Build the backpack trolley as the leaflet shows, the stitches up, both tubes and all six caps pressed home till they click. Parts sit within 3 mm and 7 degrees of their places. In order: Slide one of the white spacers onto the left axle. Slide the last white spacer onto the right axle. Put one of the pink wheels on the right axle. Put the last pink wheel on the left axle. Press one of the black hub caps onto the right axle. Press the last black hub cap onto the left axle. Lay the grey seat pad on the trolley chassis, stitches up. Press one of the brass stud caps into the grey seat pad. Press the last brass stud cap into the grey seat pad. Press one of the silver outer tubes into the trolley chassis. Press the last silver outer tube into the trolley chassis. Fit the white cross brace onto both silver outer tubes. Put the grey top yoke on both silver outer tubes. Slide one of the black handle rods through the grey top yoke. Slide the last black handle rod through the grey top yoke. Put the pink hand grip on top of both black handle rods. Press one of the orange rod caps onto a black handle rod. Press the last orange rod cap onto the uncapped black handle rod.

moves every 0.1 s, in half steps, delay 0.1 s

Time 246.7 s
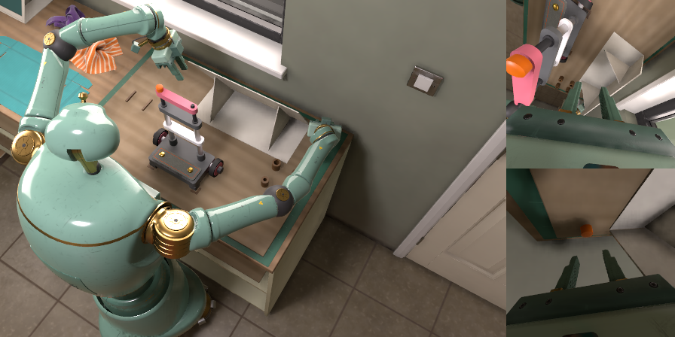C561 R568847489515565575402499521044e520799388 L447779488533594491521502598034e361751491

R496522498
R496532498
R496534500
R494534499
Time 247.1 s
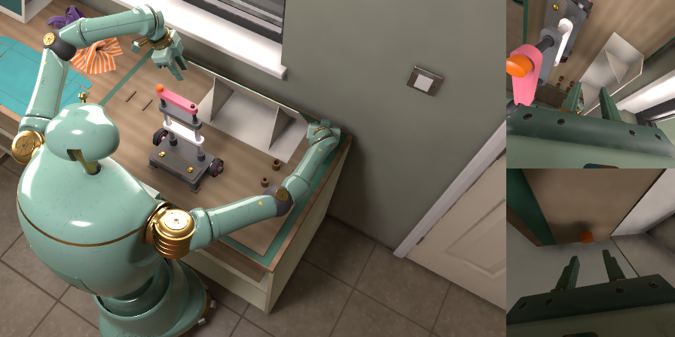C561 R568851489515565575402499521044e519801388 L447779488533594491521502598034e361751491

R496528498
R498520499
R500514500
hold
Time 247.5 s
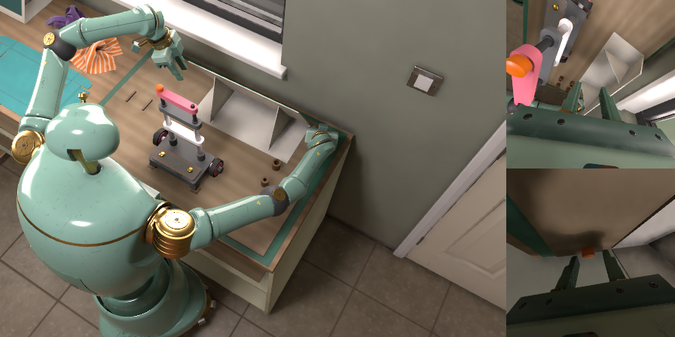C561 R567858489515565575402499520044e516804391 L447779488533594491521502598034e361750491

hold
hold
R500498500500500500460
R500498500500500500460
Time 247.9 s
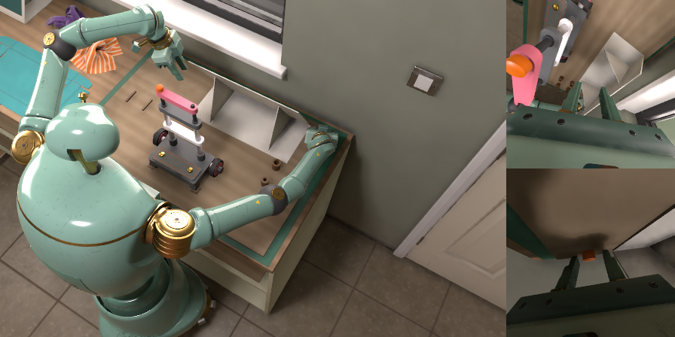C561 R567858489515565575402499521044e516804391 L447779488533594491521502598034e361750491

R498498499500500500461
hold
R501494498
R500486500
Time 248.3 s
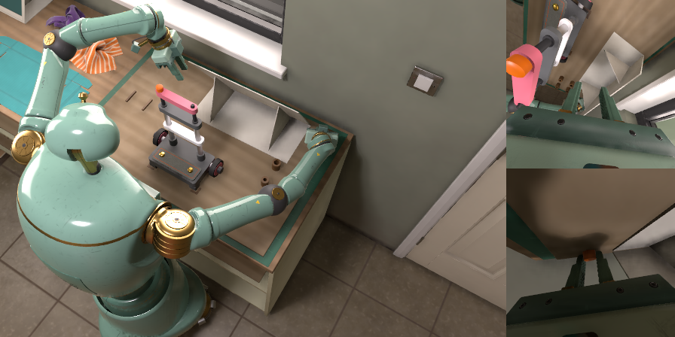C561 R567858489515565575402499521021e516804391 L447779488533594491521502598034e361751491

R500472500
R498456499
R497454497
R496464498
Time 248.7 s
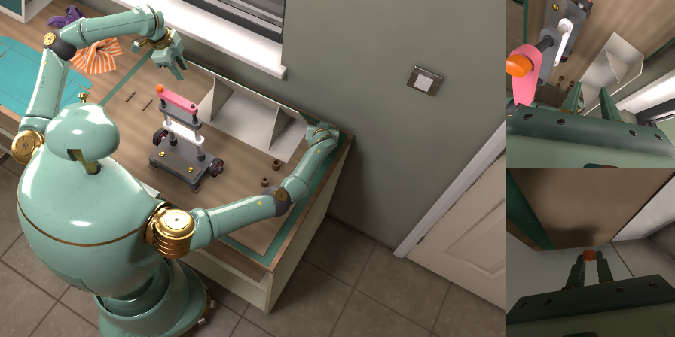C561 R567851489515565575402499521021e519801388 L447779488533594491521502598034e361750491

R496480498
hold
hold
hold
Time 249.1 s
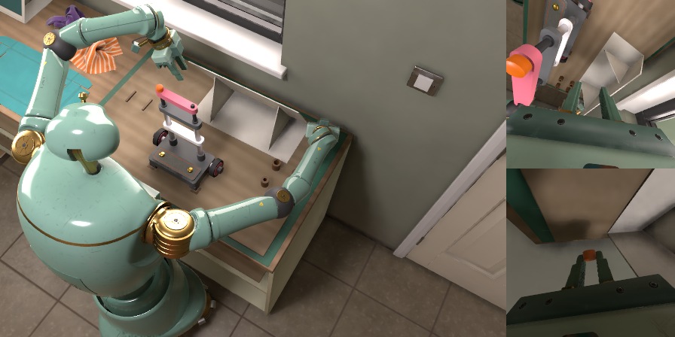C561 R567848489515565574402499521021e520799386 L447779488533594491521502598034e361751491

R491482487500496500500
R480462471500490500500
R468440450500484500500
R457428436500480500500
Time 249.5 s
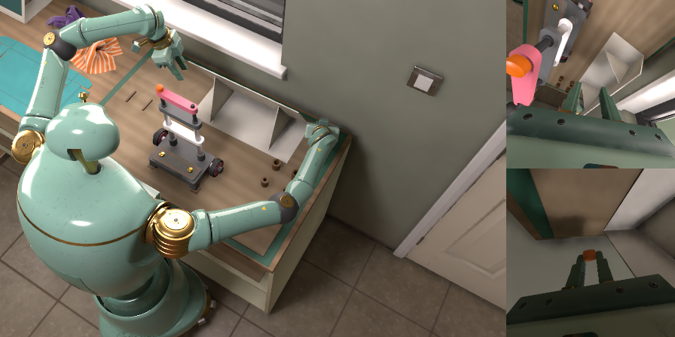C561 R563842484511565575401500515021e524796377 L447779488533594491521502598034e361751491

R449424428499478502500
R448422427499478502500
R448422426499478502500
R449420424499476502500
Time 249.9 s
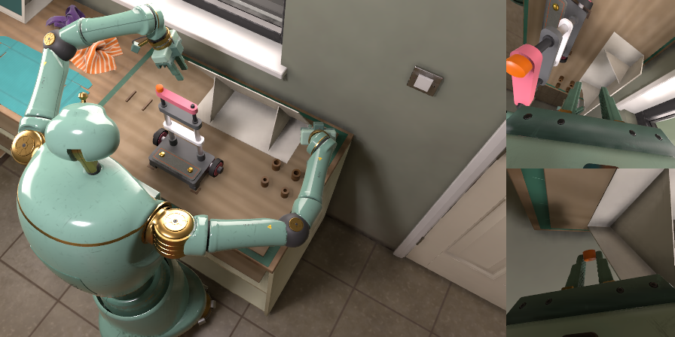C561 R553826469500565576400500501021e529789358 L447779488533594491521502598034e361751491

R447420425499476502500
R445418428500476500500
R440420435500476500500
R435420441501478503500
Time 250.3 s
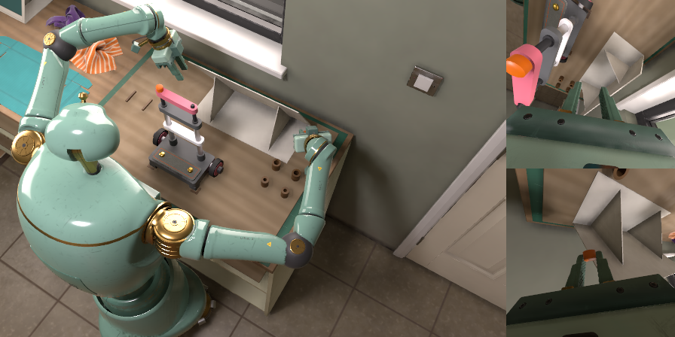C561 R544811456490565575401500487021e529784346 L447779488533594491521502598034e361751491

R426424451499478502500
R420426459499476502500
R415426465499476502500
R411424468500478500500
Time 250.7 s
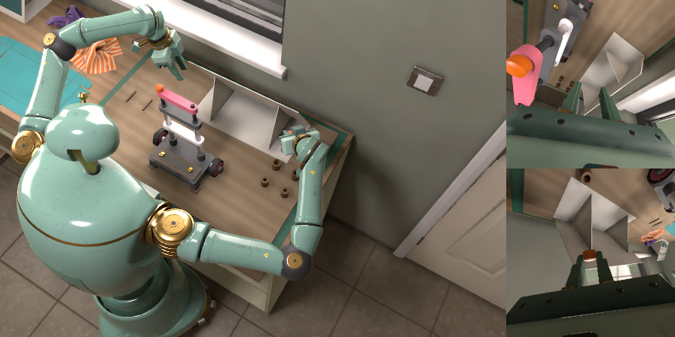C561 R526794445477565572405499470021e527779336 L447779488533594491521502598034e361751491

R409424469500478500500
R409424467499478502500
R407424468499476502500e502476505
R405426472500476500500
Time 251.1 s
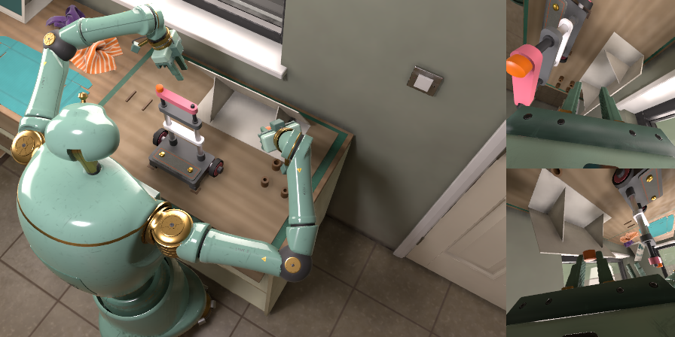C561 R508779439466565568410499456021e527775335 L447779488533594491521502598034e361751491

R406432479502478501500
R407440486501478503500
R408452499499478502500
R407462516500476500500
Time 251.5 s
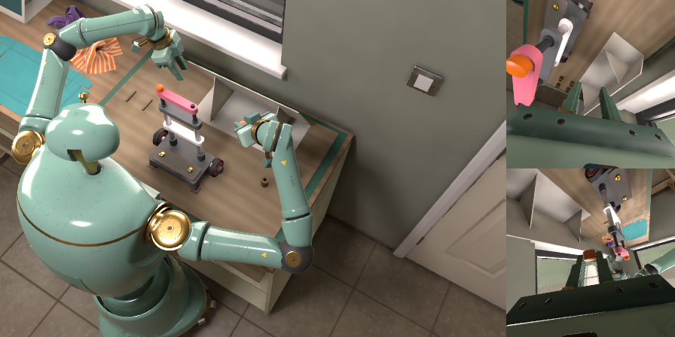C561 R491768435457565563417499444021e528772339 L447779488533594491521501598034e361751491

R406474536500478500500
R407484550502478501500
R408494557502480501500
R415500556502482501500e489480590
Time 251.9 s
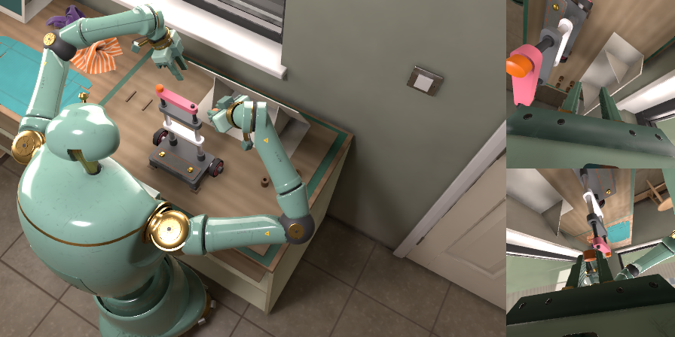C561 R469763445447565554428499430021e529766361 L447779488533594491521501598034e361751491

R439506542502486501500
R462512524502492501500
R484516510
R495514502
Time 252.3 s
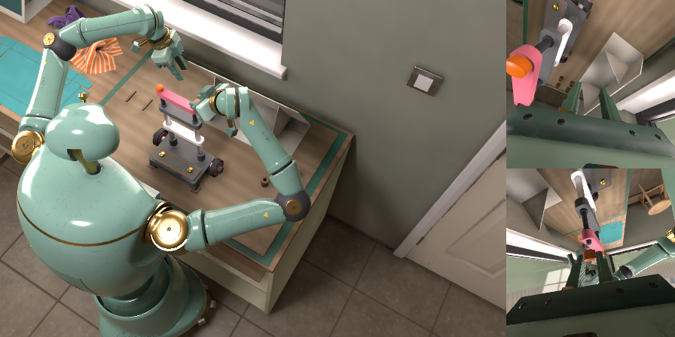C561 R460766451443565551433499426021e527765370 L447779488533594491521501598034e361751491

hold
hold
hold
R497502503
R490506508500498500500
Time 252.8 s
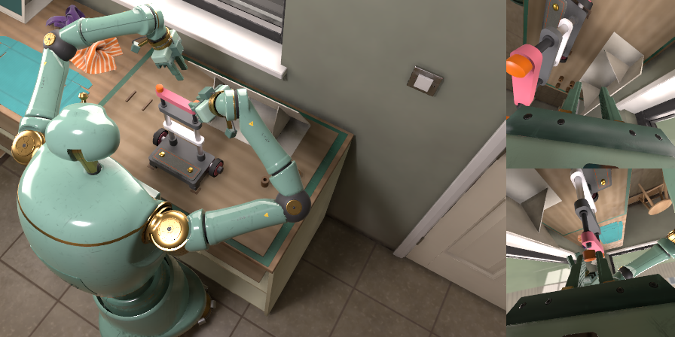C561 R459767451443565551433499426021e527766370 L447779488533594491521502598034e361751491

R482510516
R478514519
R485516513
R494514504
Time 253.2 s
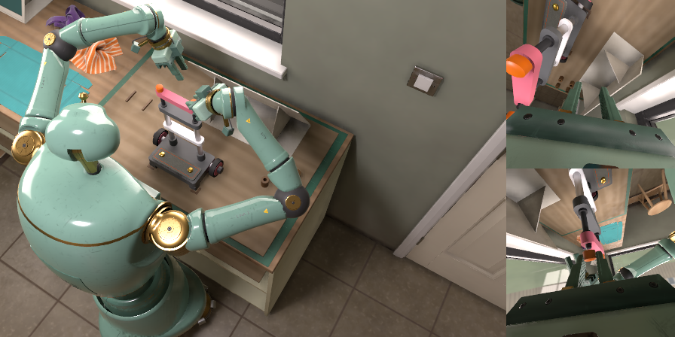C561 R456769454443565550434499425021e526766374 L447779488533594491521502598034e361751491

R500512500
R500508500
R498504499
hold
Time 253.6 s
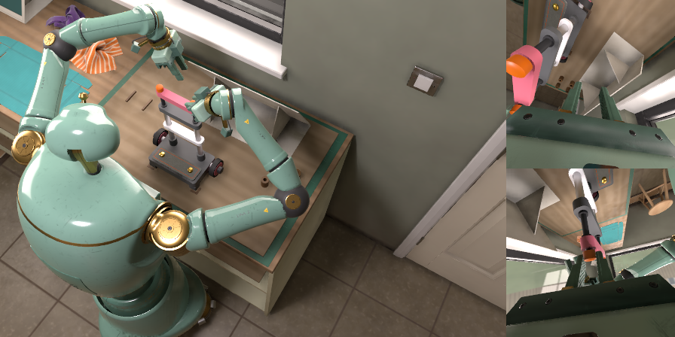C561 R456771455443565550434499425021e527768374 L447779488533594491521501598034e361751491

hold
hold
R498500499
R498504499
R498506499
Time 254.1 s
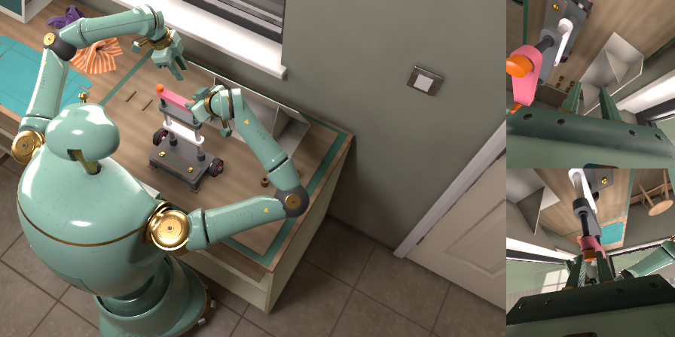C561 R456772455443565550434499425021e527768374 L447779488533594491521502598034e361751491

R497508501
R497510501
R498510499
hold
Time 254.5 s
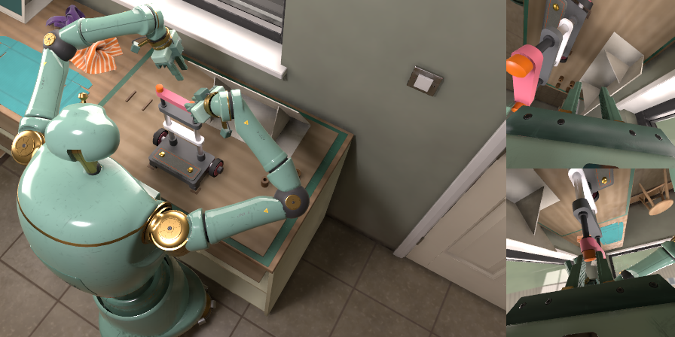C561 R455772455442564551434500425021e527768374 L447779488534594491521501598034e361751491

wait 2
R499508502
R500506500
R500500500
R500496500
R500494500
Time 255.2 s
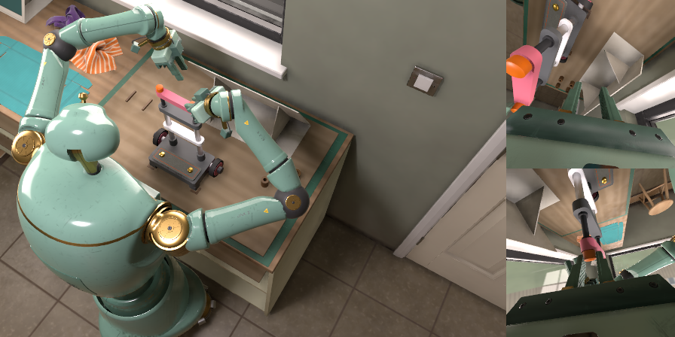C561 R456772455442564550434499425021e527768374 L447779488533594491521502598034e361751491

R501492498
hold
hold
hold
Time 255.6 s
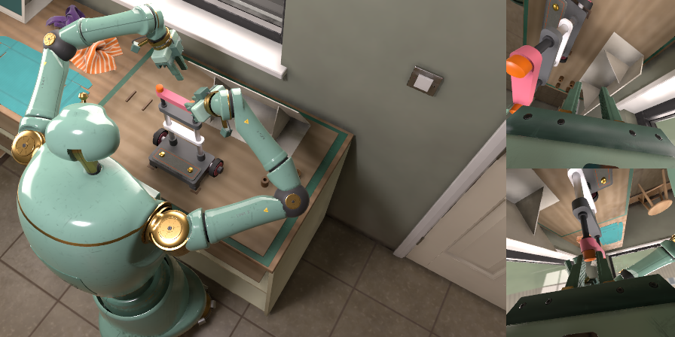C561 R456772455442565550434499425021e527768374 L447779488534594491521501598034e361751491

R501500498
R500504500501500498515
R500504500500500500513
R500502500500500500500
hold
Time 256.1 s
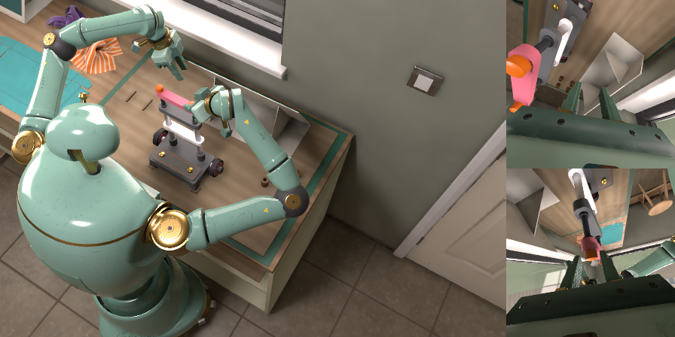C561 R456772455442565550434499425034e527768374 L447779488533594491521502598034e361751491

R499496497
R499484497
R501470498
R508464497502500501500
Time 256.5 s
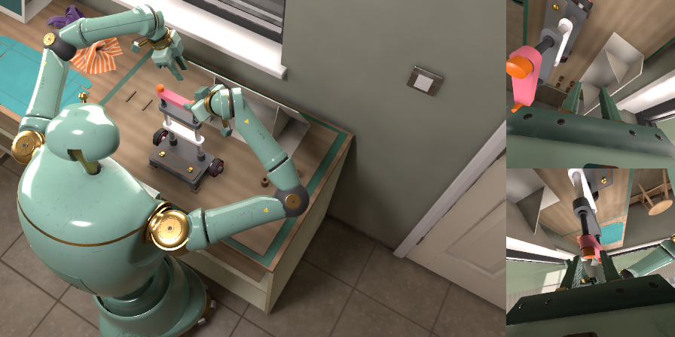C561 R456769455443565550434499425034e526767374 L447779488533594491521502598034e361751491

R520470496505502504500
R546498495510504511500
R569532494515504516536
R581554491518504517500
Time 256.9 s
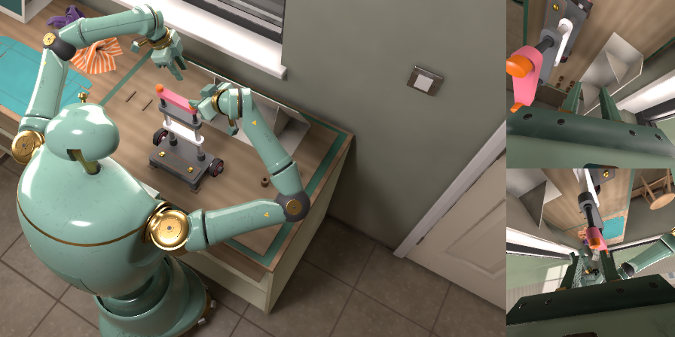C561 R465769454440557555432499427039e528772367 L447779488534594491521502598034e361751491

R582558489518504517500
R581560491518504519500
R582560494518504519500
R584560495518504519500
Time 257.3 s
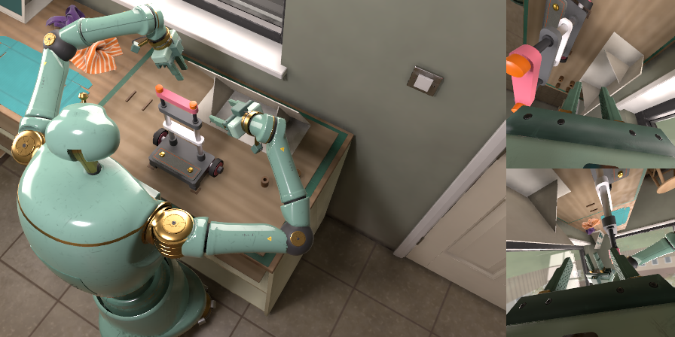C561 R480779453435543563430499428070e530782354 L447779488534594491521501598034e361751491

R584558495516506518500
R577552496515506516500
R565544497514504513500
R544532496509502509500
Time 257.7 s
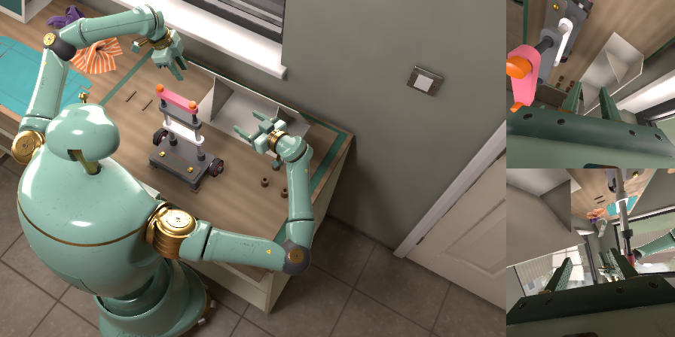C561 R498792452433525570428499431070e528791342 L447779488534594491521501598034e361751491

R526518496506502505500
R510506498
R503502499
hold
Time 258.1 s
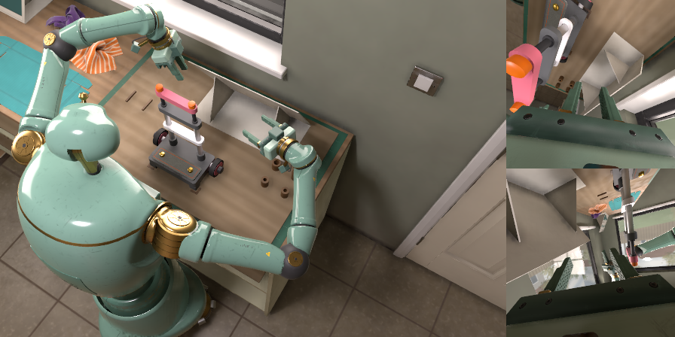C561 R502794452433522571427499431070e527792341 L447779488534594491521501598034e361751491

hold
hold
hold
hold
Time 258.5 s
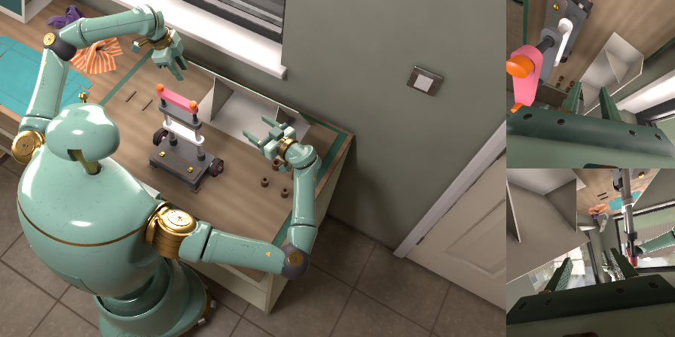C561 R502794452433522571427499431070e527792341 L447779488533594491521502598034e361751491

hold
hold
hold
hold
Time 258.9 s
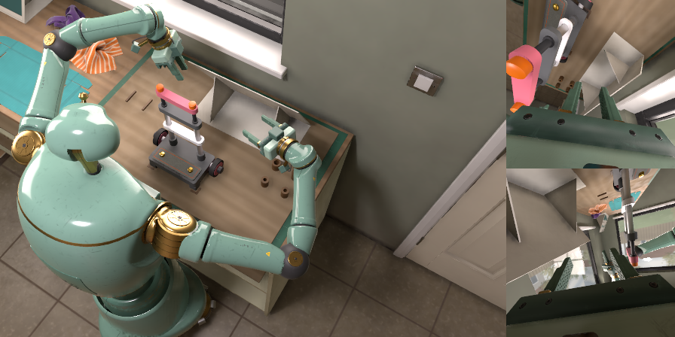C561 R502794452433522571427499431070e527792341 L447779488533594491521502598034e361751491

hold
hold
hold
hold
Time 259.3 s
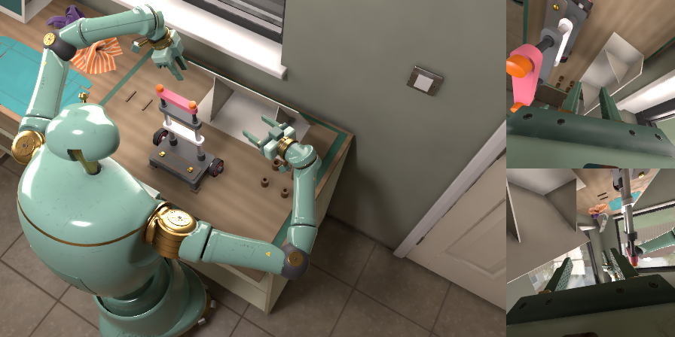C561 R502794452433522571427499431070e527792341 L447779488533594491521502598034e361751491

hold
hold
hold
hold
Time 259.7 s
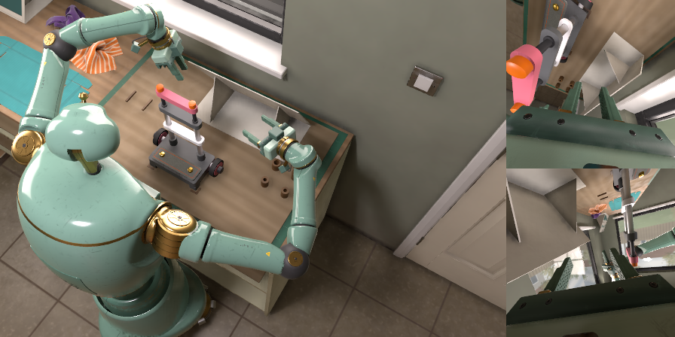C561 R502794452433522571427499431070e527792341 L447779488533594491521502598034e361751491

hold
hold
hold
hold
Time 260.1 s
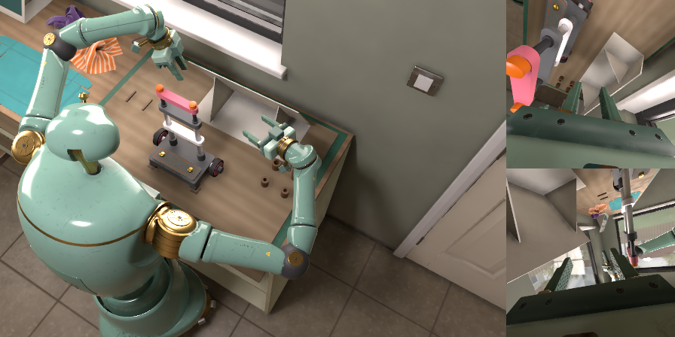C561 R502794452433522571427499431070e527792341 L447779488533594491521502598034e361751491

hold
hold
hold
hold
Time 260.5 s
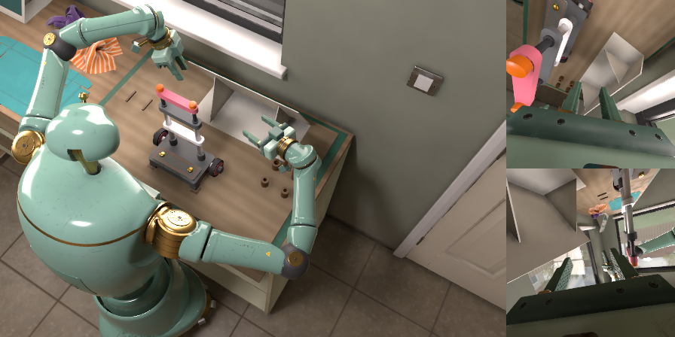C561 R502794452433522571427499431070e527792341 L447779488533594491521502598034e361751491

hold
hold
hold
hold
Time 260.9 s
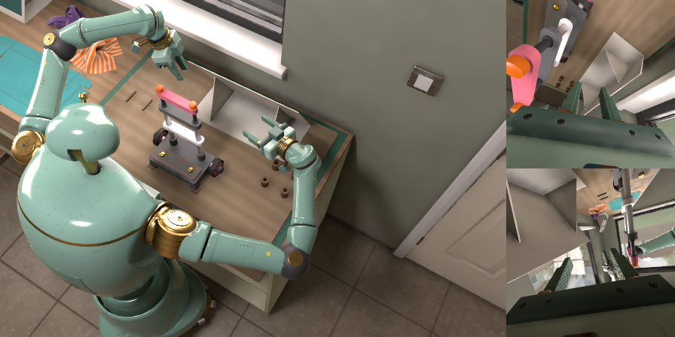C561 R502794452433522571427499431070e527792341 L447779488533594491521502598034e361751491

hold
hold
hold
hold
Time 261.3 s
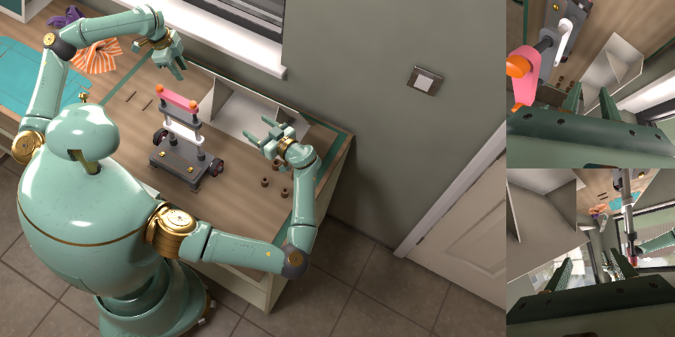C561 R502794452433522571427499431070e527792341 L447779488533594491521502598034e361751491

hold
hold
hold
hold
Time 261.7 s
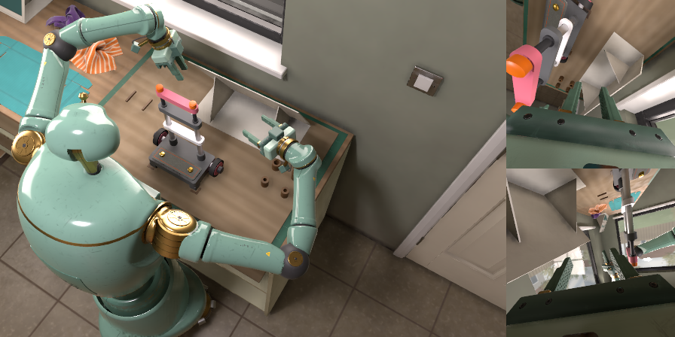C561 R502794452433522571427499431070e527792341 L447779488533594491521502598034e361751491

hold
hold
hold
hold
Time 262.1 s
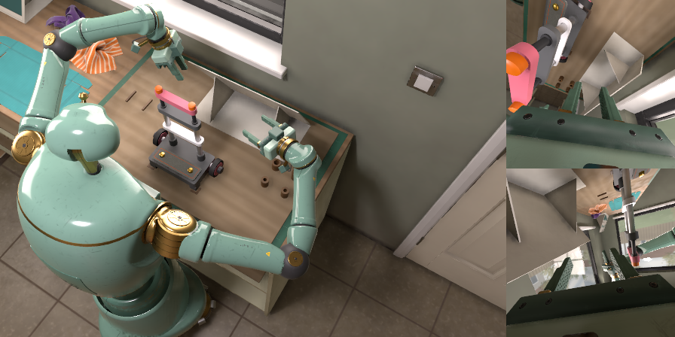C561 R502794452433522571427499431070e527792341 L447779488533594491521502598034e361751491

hold
hold
hold
hold
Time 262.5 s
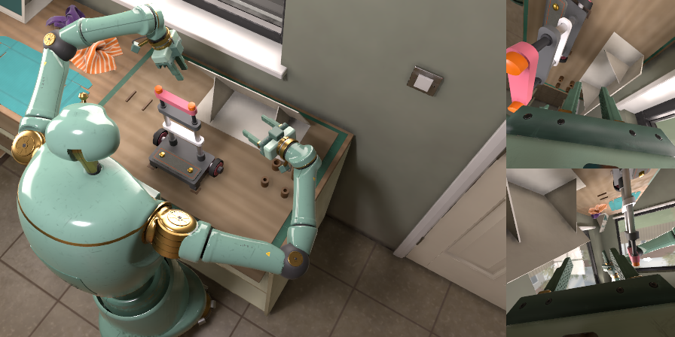C561 R502794452433522571427499431070e527792341 L447779488533594491521502598034e361751491

L482506511
L462516524
L435528541
L418536550
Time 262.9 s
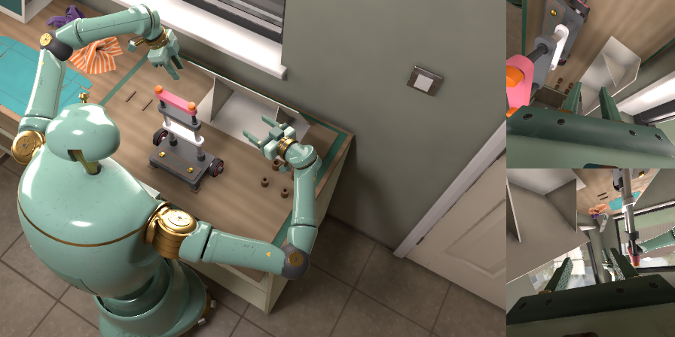C561 R502794452433522571427499431070e527792341 L440782492534594491521501598034e353754493

L409542555
L409542555
L408544557
L410542558
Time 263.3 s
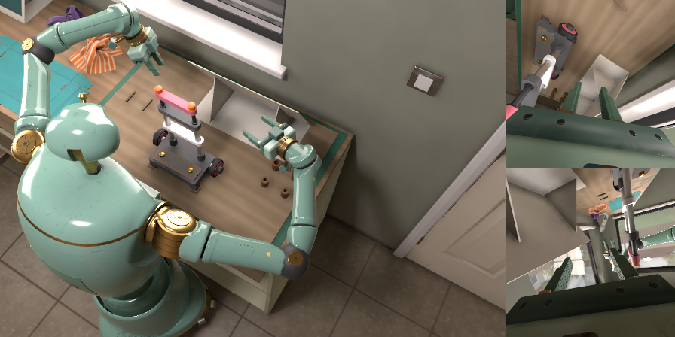C561 R502794452433522571427499431070e527792341 L421791504534594491521501598034e336762494

L418540550
L431532541
L450524528
L468514516
